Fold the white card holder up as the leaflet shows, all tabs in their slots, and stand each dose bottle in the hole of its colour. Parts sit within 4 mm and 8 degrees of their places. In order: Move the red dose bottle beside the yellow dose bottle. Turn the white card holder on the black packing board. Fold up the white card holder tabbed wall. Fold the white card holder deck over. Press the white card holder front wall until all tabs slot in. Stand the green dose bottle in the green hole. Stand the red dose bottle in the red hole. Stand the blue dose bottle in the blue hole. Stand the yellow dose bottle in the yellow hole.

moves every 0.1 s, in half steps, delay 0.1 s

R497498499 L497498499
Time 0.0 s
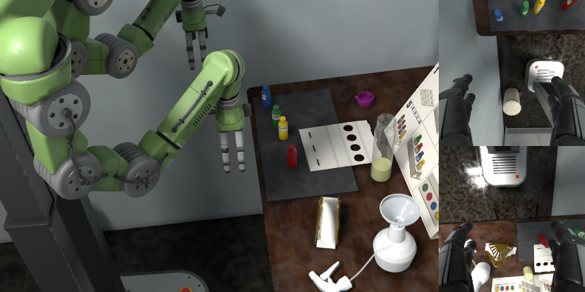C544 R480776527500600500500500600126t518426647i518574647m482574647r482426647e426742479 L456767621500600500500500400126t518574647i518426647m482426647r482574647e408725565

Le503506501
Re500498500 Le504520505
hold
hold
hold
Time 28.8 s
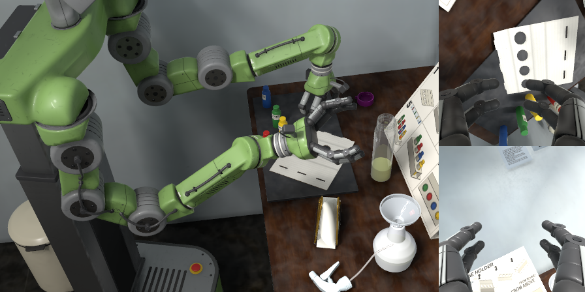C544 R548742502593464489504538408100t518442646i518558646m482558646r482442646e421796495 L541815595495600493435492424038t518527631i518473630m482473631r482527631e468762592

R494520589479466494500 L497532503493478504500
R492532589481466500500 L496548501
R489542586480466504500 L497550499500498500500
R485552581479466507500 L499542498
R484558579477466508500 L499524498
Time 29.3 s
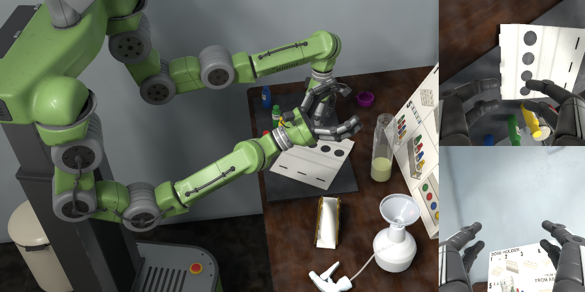C544 R547748526590462523533521408100t518442646i518558646m482558646r482442646e418790495 L541825596493599488449486415038t518527631i518473630m482473631r482527631e469764594

R484562579478466510500
R484570577479466511500
R479576577477468514500
R477578569475470515500
R475580563475470515500
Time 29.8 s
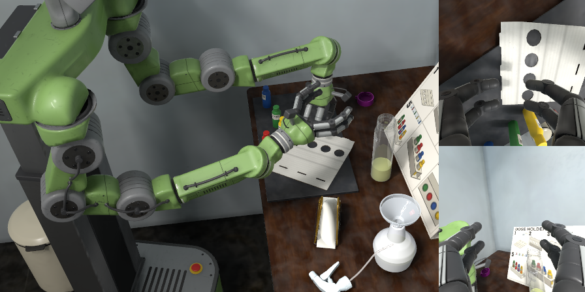C544 R542765548581477554557508418100t518442646i518558646m482558646r482442646e417780495 L541828596493599488449486415038t518527631i518473630m482473631r482527631e469766594

R470584556475470515500
R467586551476472517500
R462586544476472517500
R459586541477472514500
R459592535477472514500
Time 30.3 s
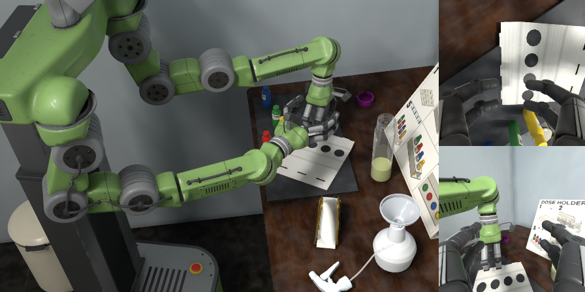C544 R534788563565501576576501435100t518442646i518558646m482558646r482442646e420777496 L541828596493599488449486415038t518527631i518473630m482473631r482527631e469766594

R463596529477474514500
R479600524484482510500
R492600520
R501582515
R501556510
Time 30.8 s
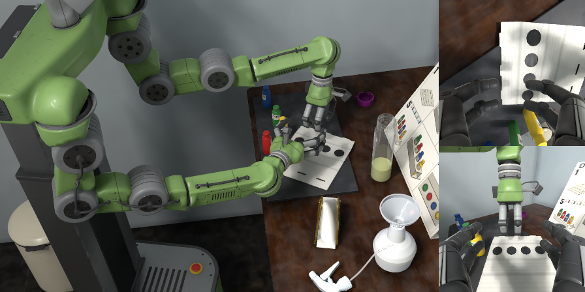C544 R527814571550518585586500449100t518442646i518558646m482558646r482442646e425781498 L541828596494599488449487415038t518527631i518473630m482473631r482527631e469766594

R499526504
R497510499
hold
hold
hold
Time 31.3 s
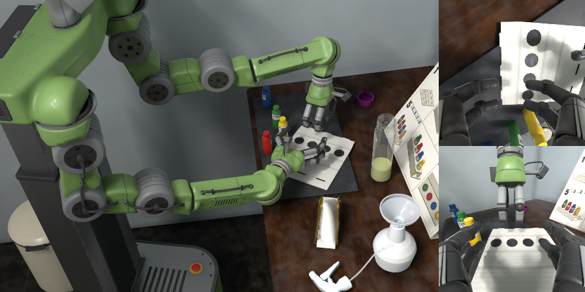C544 R528822573550518585586500449100t518442646i518558646m482558646r482442646e427784499 L541828596494599488449486415038t518527631i518473630m482473631r482527631e469766594

hold
hold
R499496498 L499496496
hold
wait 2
R496516499 L496518499
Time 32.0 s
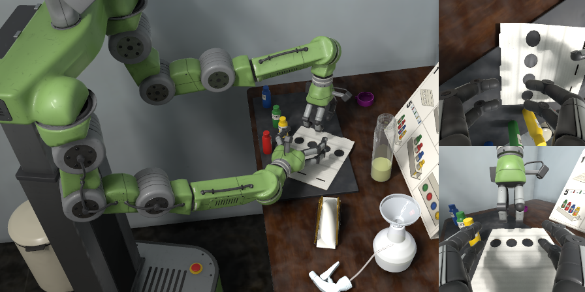C544 R528822573550518585586500449100t518442646i518558646m482558646r482442646e427784499 L541828595493599488449486415038t518527631i518473630m482473631r482527631e469766593

R494534500 L496536501
R496542499 L496548501
R499540498 L498546501
R499536498 L497540499
R498528501 L499526498
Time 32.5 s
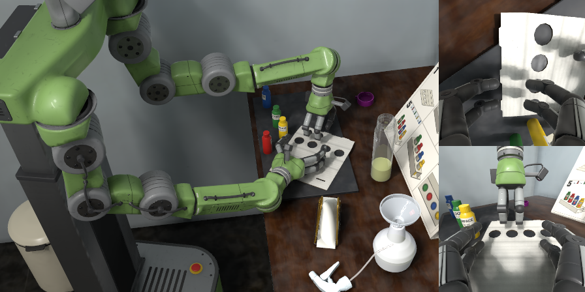C544 R528831573550518585586500449100t518442646i518558646m482558646r482442646e429787500 L541838596493599488449486415038t518527631i518473630m482473631r482527631e469770594

R498524501 L497512499
R496526499 L497504497
R496526499 L495504491
L494506487
Rr500501501 L492506484
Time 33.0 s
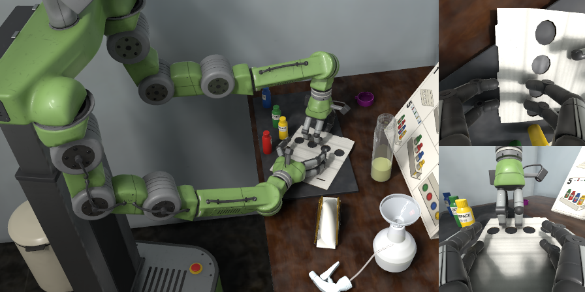C544 R528833573550516585586500449100t518442646i518558646m482558646r482441646e431789500 L540840595494599489449487415039t518527631i518472630m482473630r482527631e469771593

L492506482
Rr500502501 L492498484
L492490488497500503500i500507500
Rr500503501 L492480490491500505500i500510499m500505499
L492472490488500508500i500512498m500507498
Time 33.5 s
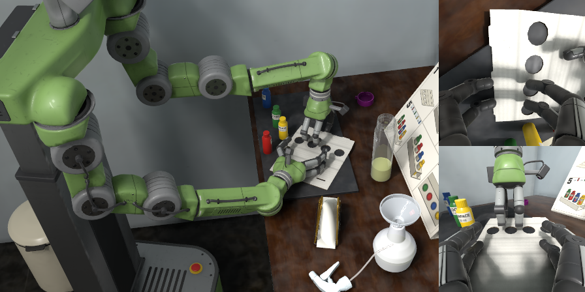C544 R528833573550516585586500449099t518442646i518558646m482557646r482440646e431789500 L539838593494599488450486415047t518527631i518464633m482467632r482527631e467771592

R492526501m500502500 L492468488488502508500i500514497m500509498
Rm500503500r500504501 L491468486488502508500i500516496m500511497
Rm500503501e501504502 L490470482488500508500i500518495m500512496e508486504
Rr500505501 L487474479486500509500i500519494m500512496e508486504
Rr500505502 L484474478486502509500i500522494m500503499e506486504
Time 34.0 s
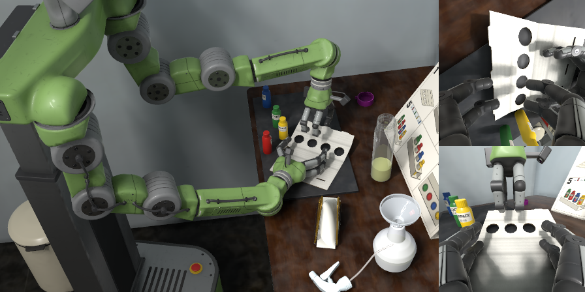C544 R528833573550516585586500449099t518442646i518558646m482557647r482440646e431789500 L538829591489597478451476416048t518527631i518463633m482475630r482527631e470766594

L484476478487502511500i500524493m500497501e506488504
Rm500503500r500505502 L483482476487502511500i500524493m500495501e507492502
L485486475487502511500i500522494e507494502
Rr500505501 L493492485i500505500
Rr500506501 L501494497495500504500i500491504
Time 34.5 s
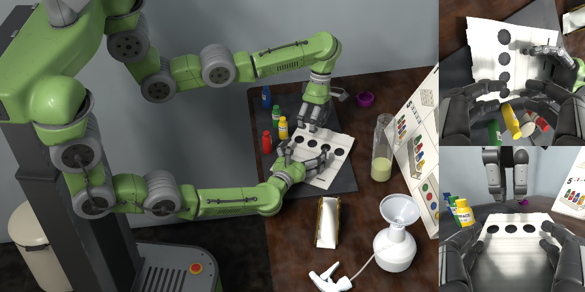C544 R528833573550516585586500449099t518442646i518558646m482557647r482441647e432788500 L535823586483593469452464420024t518527631i518487625m482473630r482527631e471763595

Rm500504499 L501498502i500487505
Li500489504
L501502502500500500500t500501500i500493502m500499501r500501500
L506514511504500499500t500502500i500495501m500498501r500502500
L511526521507500496500m500498500
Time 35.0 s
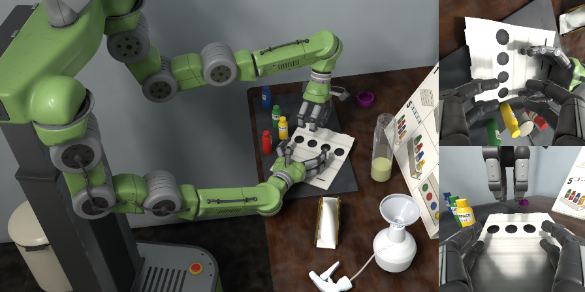C544 R528833573550516585586500449099t518442646i518558646m482558647r482441647e432788500 L535823586482593468452463420038t518527631i518473631m482473631r482527631e471762595

L516534528509500495500
Rr500506500 L518536530511500494500
Rm500503499 L517540526511500494500
L513542521510500492500
L509542514508500493500
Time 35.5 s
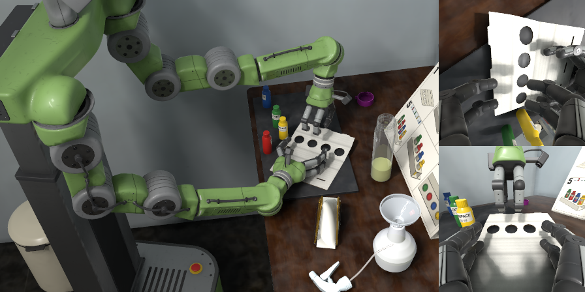C544 R528833573550516585586500449099t518442646i518558646m482558646r482441646e432788501 L539832593486596475451471418042t518529631i518471631m482471630r482529631e473767596

Rr500507501 L505540509507500496500
L503526503
hold
Rr500507502
hold
